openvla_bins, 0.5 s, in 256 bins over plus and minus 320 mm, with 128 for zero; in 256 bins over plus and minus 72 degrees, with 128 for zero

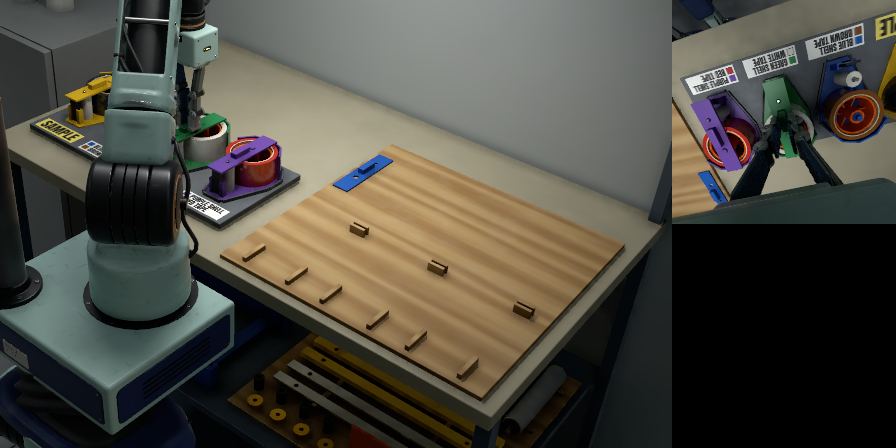R -270 -195 1753, -7 82 56, -79 -39 48, 13. Base. Camera 954, 7 -82 -57

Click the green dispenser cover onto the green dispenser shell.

128 132 131 128 128 128 0 128 128 128
